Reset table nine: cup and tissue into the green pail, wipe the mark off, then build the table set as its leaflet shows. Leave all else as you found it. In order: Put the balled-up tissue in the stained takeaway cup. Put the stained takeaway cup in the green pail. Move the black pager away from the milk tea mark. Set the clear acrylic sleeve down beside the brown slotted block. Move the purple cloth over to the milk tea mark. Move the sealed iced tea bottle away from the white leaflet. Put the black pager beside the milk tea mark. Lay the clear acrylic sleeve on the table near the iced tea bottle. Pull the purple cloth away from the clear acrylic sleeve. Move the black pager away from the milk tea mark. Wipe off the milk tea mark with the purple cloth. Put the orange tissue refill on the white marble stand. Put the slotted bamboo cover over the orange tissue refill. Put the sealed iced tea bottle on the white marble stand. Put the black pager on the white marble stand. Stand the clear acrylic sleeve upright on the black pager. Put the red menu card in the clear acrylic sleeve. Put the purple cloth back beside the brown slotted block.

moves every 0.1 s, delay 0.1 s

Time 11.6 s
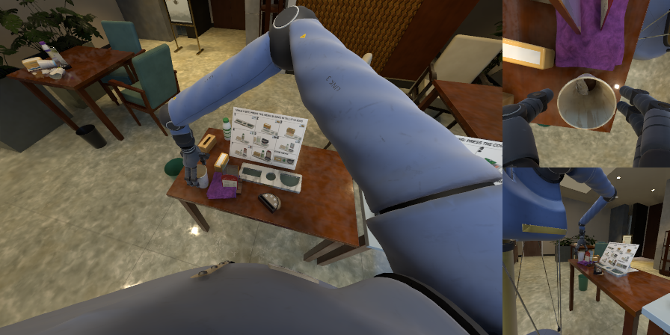C554 R433677372500600500484500401116t500430677i515568678m485568678e526534365

Rt500514500i500488500m500488500
Rm500488500
Rt500507500i500488500m500488500
Rt500503500i500488500m500488500
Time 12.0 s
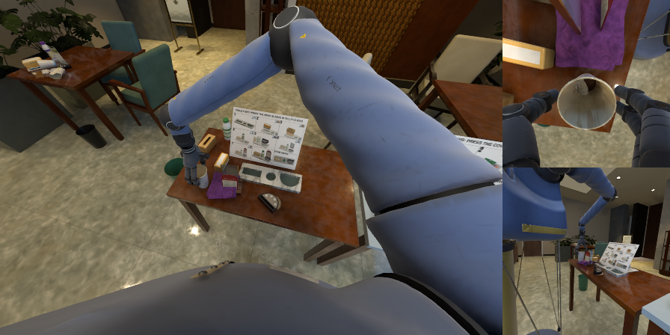C554 R433677372500600500484500401092t500443677i515558678m485557678e526534365

Rt500503500i500490500m500495500
Rt500505500i500495500m500495500
Rt500507500i500497500m500497500
Rt500499500i500497500m500496500
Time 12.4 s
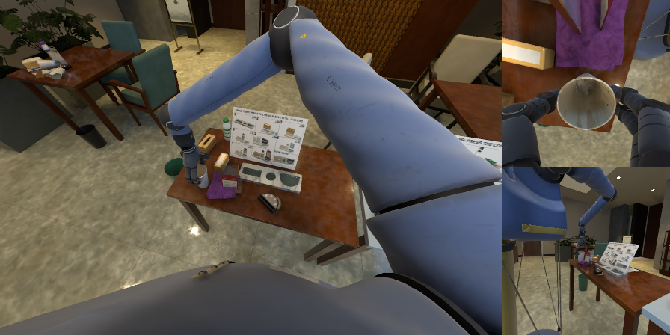C554 R433677372500600500484500401081t500446677i515548678m485550678e526534365

Rt500502500i500494500m500494500
Rt500504499i500492499m500492499
Rt500507499i500494499
Rt500508499i500493499m500492499
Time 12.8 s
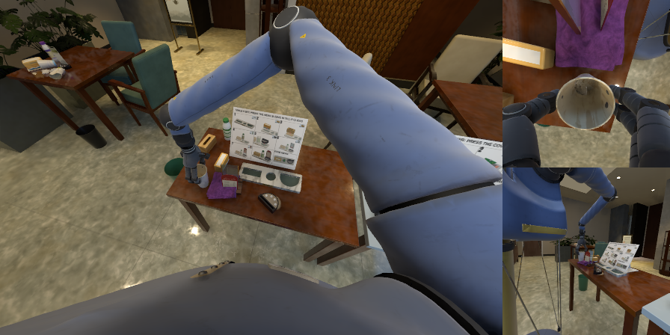C554 R433677372500600500484500401075t500448676i515544678m485546678e526534365

Rt500508499
Rt500506500
Rt500504501i500495500m500494500
R500497499t500502501i500497500m500496500
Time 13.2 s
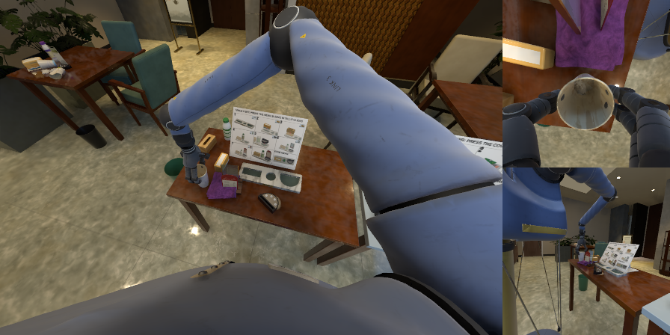C554 R433677372500600500484500401072t500450676i515543678m485545678e526534365

R500490499t500501500i500498500m500497500
R500481499m500498500
R498473498t500500499i500499500
R497468497
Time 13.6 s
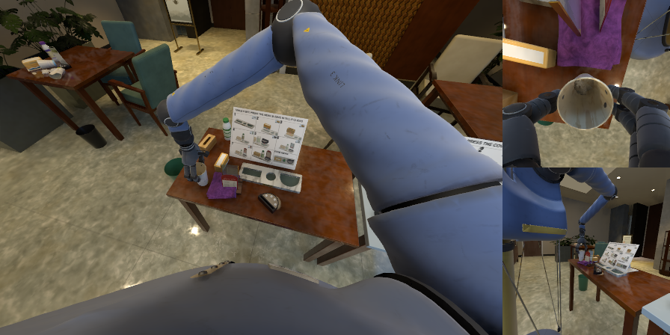C554 R433672372500600500484500401072t500449676i515543678m485544678e527531365

R495467496t500499501m500499500
R494470496t500500501e498481496
R494477496
R496484497
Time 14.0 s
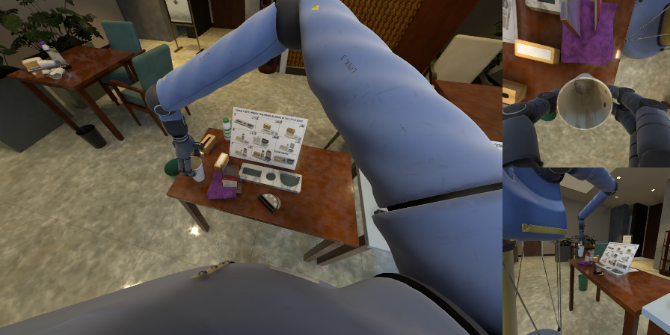C554 R431659371499600500484500401073t500447677i515542678m485544678e528522364

R498492498t500503500i500498500m500498500
hold
Rt500503500
hold
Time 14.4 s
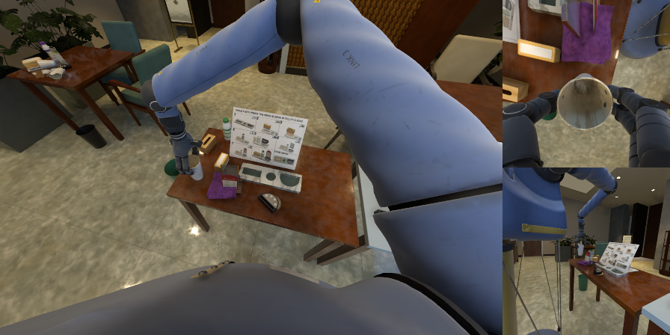C554 R430656371500600500484500401072t500448677i515542678m485544678e527520363

Rt500501500
B501503500
Ri500499500 B502508501
B504514502
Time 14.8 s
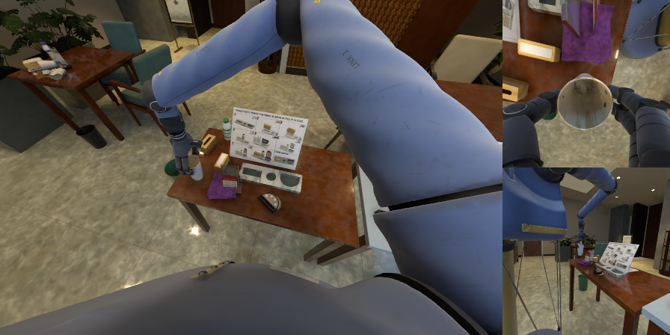C554 R430656371500600500484500401072t500449677i515542678m485544678e527520363

Rt500500499 B506519502
B507524502
B509529503
B510534504
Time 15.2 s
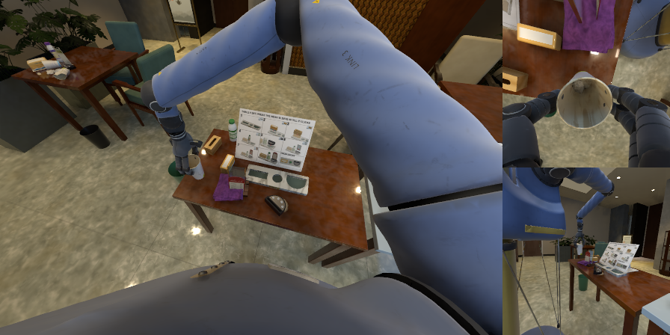C554 R430656371500600500484500401072t500448676i515542678m485543678e528520363

Rt500501501 B511539504
B513544505
B514548506
B515552506
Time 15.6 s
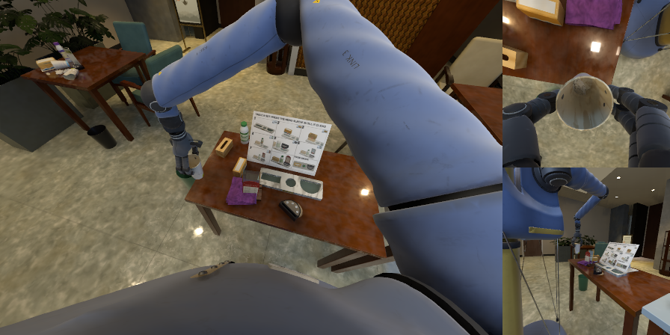C554 R430656371500600500484500401071t500448677i515542678m485543678e526520364

B517556506
B518559506
B518561507
B518564507
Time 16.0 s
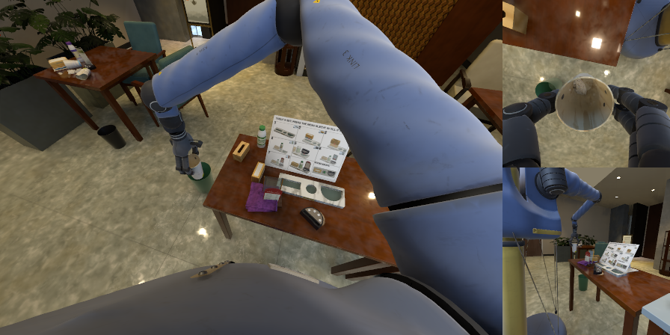C554 R430656371500600500484500401071t500449677i515542678m485543678e530520362

B519566507
B520568507
B520569508
B520570508
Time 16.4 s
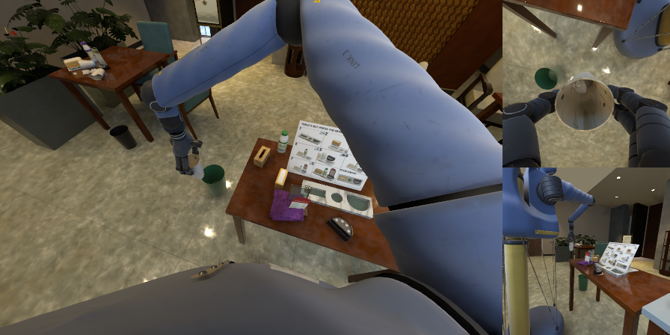C554 R430656371500600500484500401071t500449677i515542678m485543678e531520362

B521570508
B521570507
B520570507
B520569508
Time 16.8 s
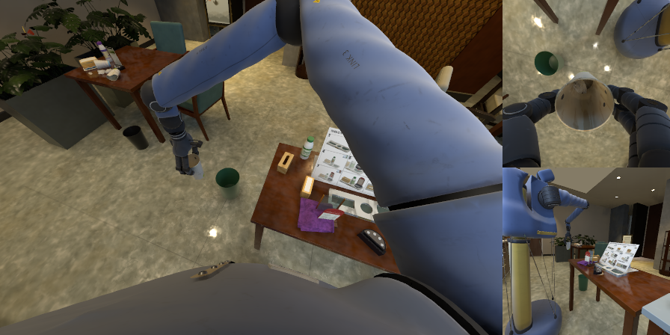C554 R430656370500600500484500401071t500449677i515542678m485543678e531520362

B519567508
B519565507
B519563507
B518561507
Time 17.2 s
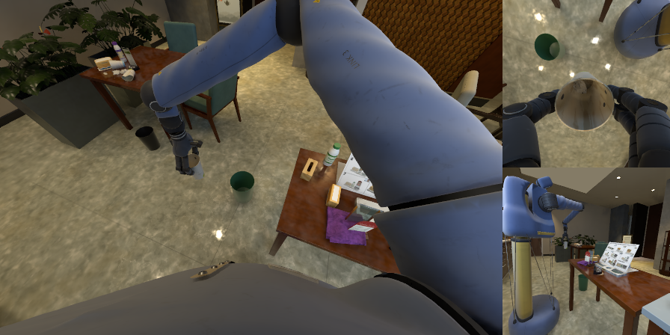C554 R431656370500600500484500401071t500449677i515542678m485543678e531520362

B517558506
B516555506
B515551506
B514547505
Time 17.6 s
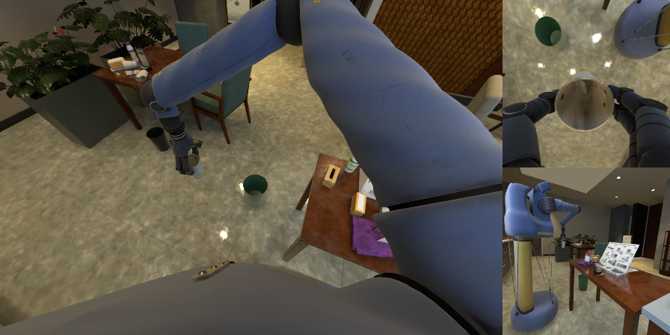C554 R431656370500600500484500401071t500448677i515542678m485543678e531520362

B512543504
B511538504
B510534504
B509529503
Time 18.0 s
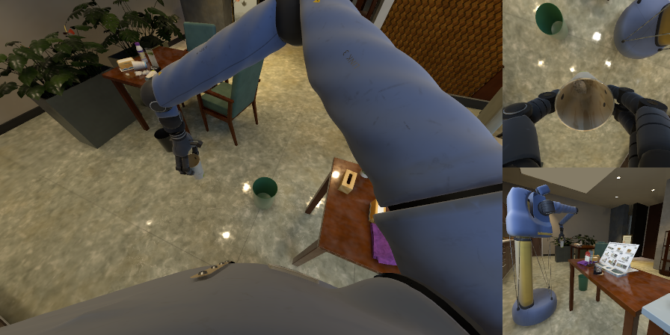C554 R431656370500600500484500401071t500448677i515542678m485543678e530520362

B507523502
B505518502
B504513502
B502507501
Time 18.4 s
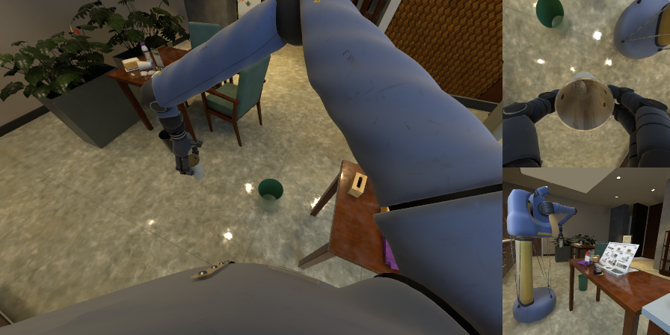C554 R431656370500600500484500401071t500448677i515542678m485543678e529520363

B502503501
B506502506
B513503514
B522504523
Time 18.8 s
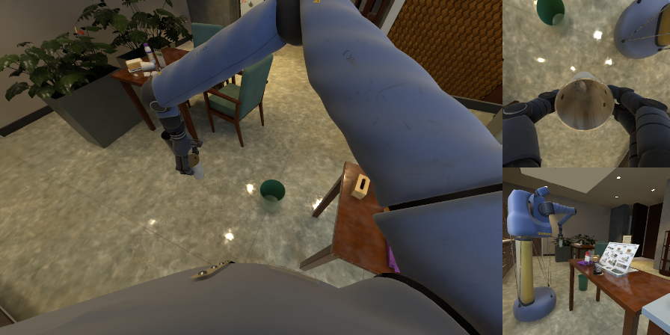C554 R430656371500600500484500401071t500448677i515542678m485543678e528520363

B529506530
B535509536
B540511541
B543511545
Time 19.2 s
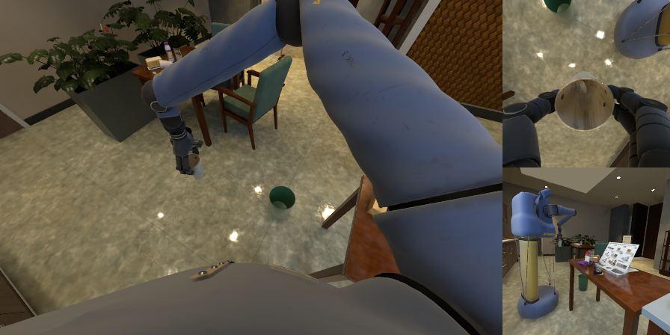C554 R430656371500600500484500401071t500448677i515542678m485543678e529520361

B544512547
B545512548
B544511546
B540511542
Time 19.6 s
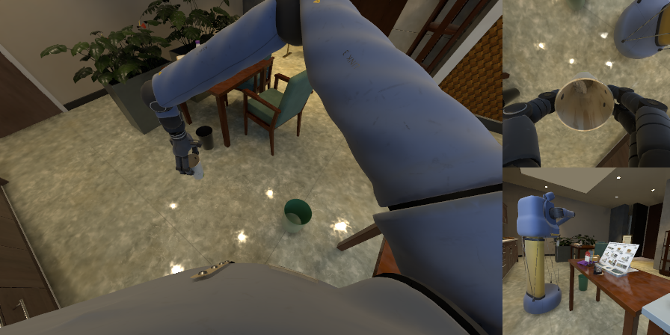C554 R430656370500600500484500401071t500448677i515542678m485543678e530520360

B536510538
B531508532
B524506524
B515504516
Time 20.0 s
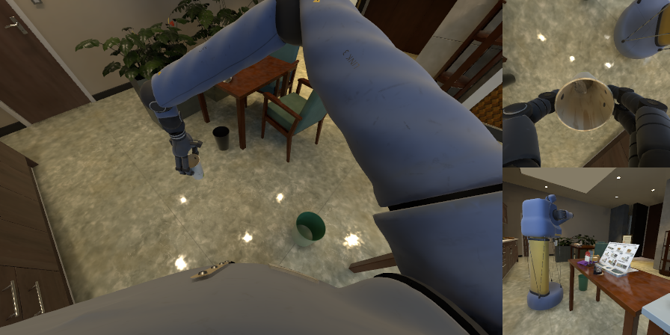C554 R431656370500600500484500401071t500448677i515542678m485543678e527519362

B507501507
hold
hold
hold
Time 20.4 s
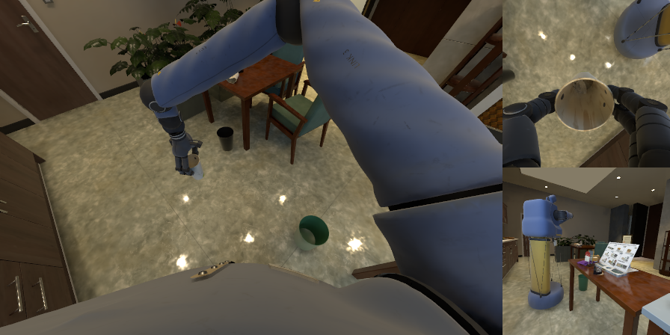C554 R431656370500600500484500401071t500448677i515542678m485543678e527519363

hold
hold
hold
hold
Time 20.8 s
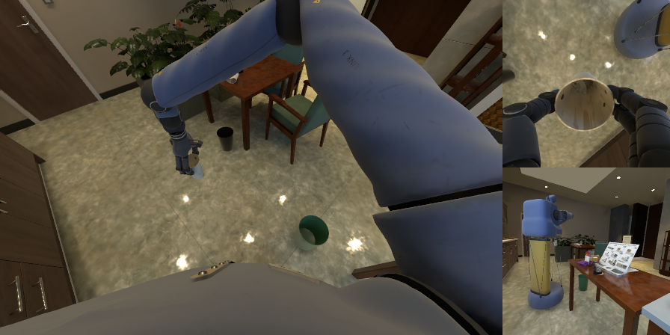C554 R430656370500600500484500401071t500448677i515542678m485543678e527520363

R511502497499500501500
R524507496498501502500
R538512496497502504500
R547515495496502505500
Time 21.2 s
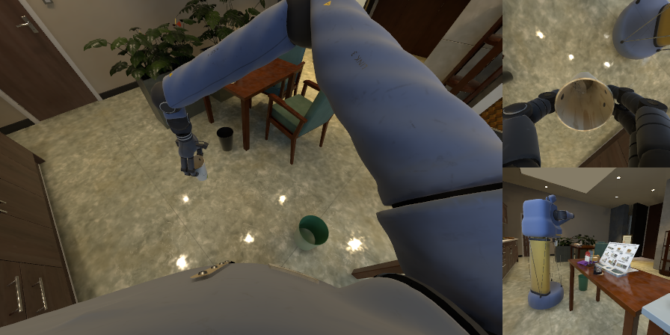C554 R436658370498600498483498401071t500448677i515542678m485543678e533521365

R552518495496502505500e562515509
R552520494495502505500e560514505
R551520494495501505500e563519503
R550521494496501505500e561521500
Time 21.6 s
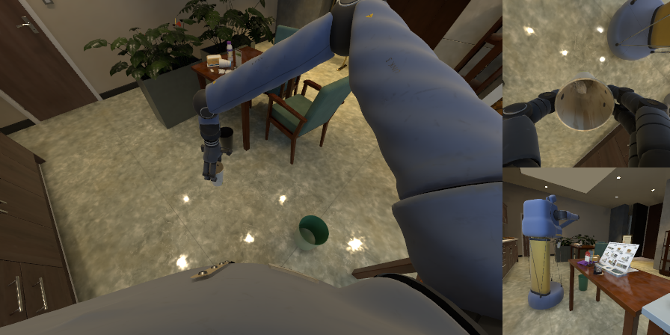C554 R456666368491599493481491402071t500448677i515542678m485543678e558527368

R550523496497502505500e560519497
R550524496496501504500
R549525496496501504500
R548526496497501504500
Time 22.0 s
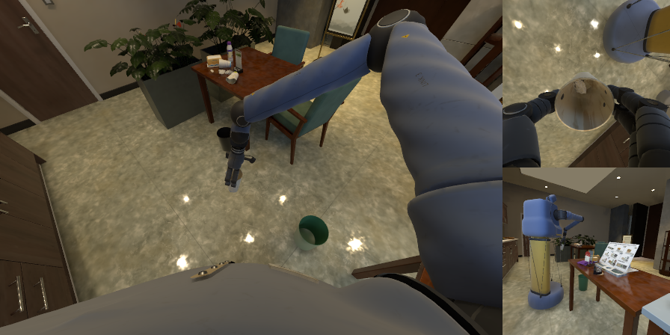C554 R481678366482598487480483403071t500448677i515542678m485543678e585535367

R547527496498501504500e551521487
R547527497498501504500e548519485
R546528497498501504500e547519484
R546529497498502503500
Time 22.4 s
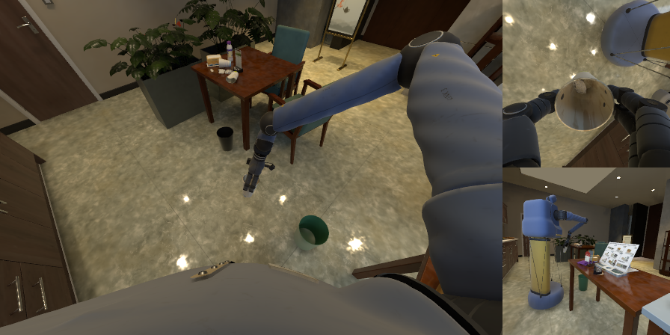C554 R502690365476596484480478404071t500448677i515542678m485543678e607543362

R545530497498503503500e546530479
R544532497498503503500e549540474
R544532497499504502500e542533475
R544533497499505502500e536526476
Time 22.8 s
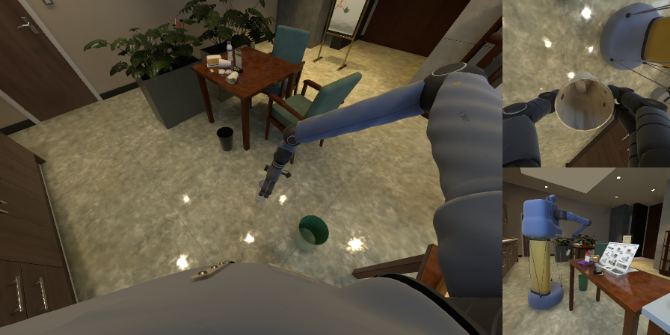C554 R519702364471594482478475406071t500448677i515542678m485543678e627556353

R542533498499506501500e538534471
R541534498498507501500e534536471
R541536498498507501500
R540537499499508500500
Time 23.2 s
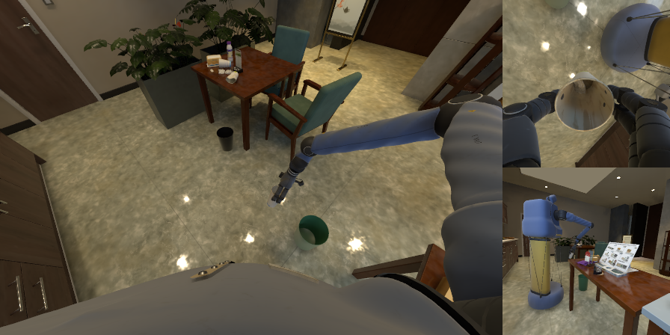C554 R540720364467593482469471409071t500448677i515542678m485543678e642570341

R539537498499509500500
R539537496498509500500
R540536496498509499500e513518483
R539536495499509498500e511520483
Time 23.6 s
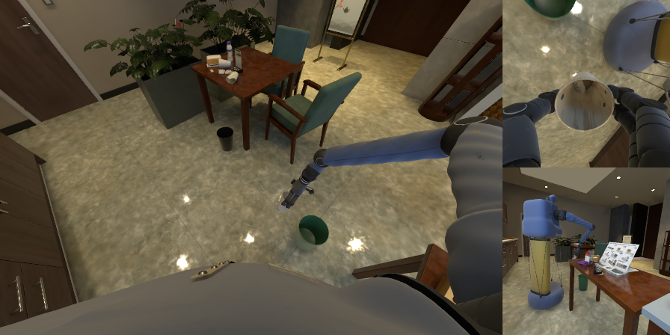C554 R557737363464592483458468415071t500448677i515542678m485543678e651580332

R539536494499510498500e516528474
R540536492499510498500e515530473
R541535492499510497500
R540534492500510496500
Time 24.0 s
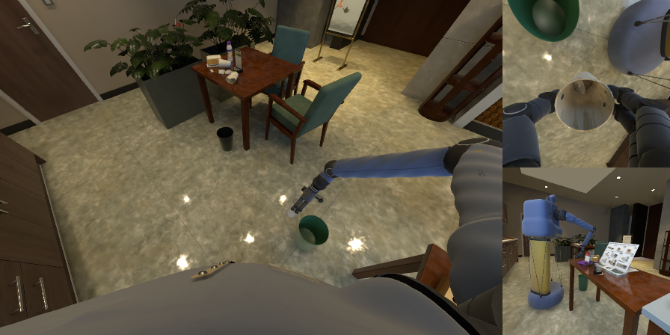C554 R575753361464592485445467423071t500448677i515542678m485543678e656590323

R539535490500509496500
R538535489500509496500
R535534490501508496500
R531532491501507496500
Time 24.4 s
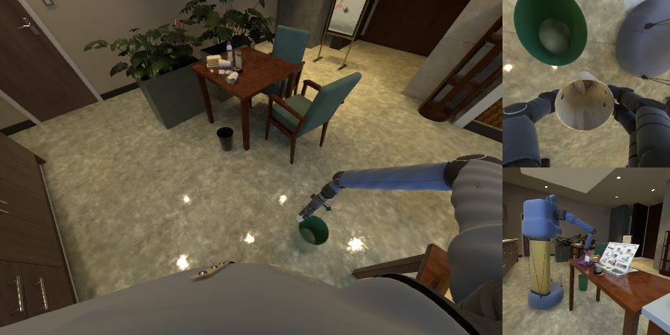C554 R592770358467594489433469432071t500448677i515542678m485543678e659599315

R522525493502505496500e497515494
R514518495502503497500
R506508498
hold
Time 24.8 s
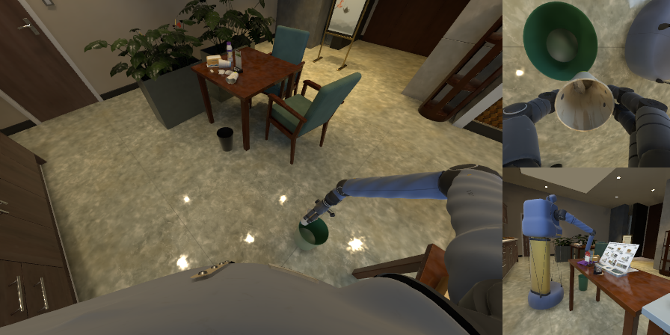C554 R601781355471595492428473436071t500448677i515542678m485543678e659605312

R499498500
hold
hold
hold
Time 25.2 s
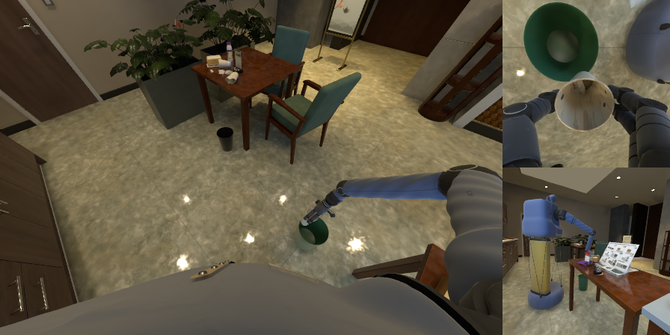C554 R601781355471595493428473436071t500448677i515542678m485543678e659606311

R499498500
R499497500
hold
hold
